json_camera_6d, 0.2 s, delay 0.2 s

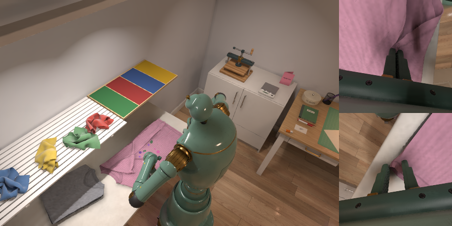R 157 216 1943, -8 70 71, -98 9 -20, 25. L -138 438 1682, -7 70 71, 52 63 -57, 3. Base. Camera 2302, 8 -71 -70
{"right": {"position": [0.157, 0.216, 1.943], "rotation": [0.204, 0.706, -0.679, -0.976, 0.089, -0.200], "gripper": 0.025}, "left": {"position": [-0.138, 0.438, 1.682], "rotation": [0.850, -0.325, 0.413, 0.521, 0.631, -0.575], "gripper": 0.003}, "base": [0.000, 0.000, 0.000]}

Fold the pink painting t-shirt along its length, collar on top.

{"right": {"position": [0.148, 0.218, 1.943], "rotation": [0.204, 0.700, -0.684, -0.976, 0.092, -0.197], "gripper": 0.008}, "left": {"position": [-0.138, 0.438, 1.683], "rotation": [0.850, -0.325, 0.414, 0.521, 0.630, -0.575], "gripper": 0.001}, "base": [0.000, 0.000, 0.000]}
